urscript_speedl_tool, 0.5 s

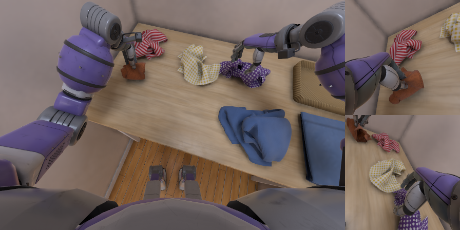R 261 366 349, 0 100 -1, -50 0 87, 55, tips 15 12 124, 21 82 125, 4 82 125, -13 83 122. L -165 411 396, 2 99 -15, 8 -15 -99, 3, tips 14 -35 126, 20 -53 126, 5 -54 125, -13 -48 122. Base. Head 0 69. Camera 1297, 0 93 36, 100 0 0

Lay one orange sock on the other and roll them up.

speedl(in_tool([0.000, 0.000, 0.000, 0.00, 0.00, 0.00]), a=5) # right
rq_move(109) # right
set_thumb([0.000, 0.000, 0.000]) # right
set_index([0.000, 0.000, 0.000]) # right
set_middle([0.000, 0.000, 0.000]) # right
set_ring([0.000, 0.000, 0.000]) # right
speedl(in_tool([-0.012, -0.071, 0.012, -0.30, 0.06, -0.22]), a=5) # left
rq_move(255) # left
set_thumb([0.000, 0.000, 0.000]) # left
set_index([0.000, 0.000, 0.000]) # left
set_middle([0.000, 0.000, 0.000]) # left
set_ring([0.000, 0.000, 0.000]) # left
set_base([0.000, 0.000, 0.000])
set_head([0.00, 0.00])
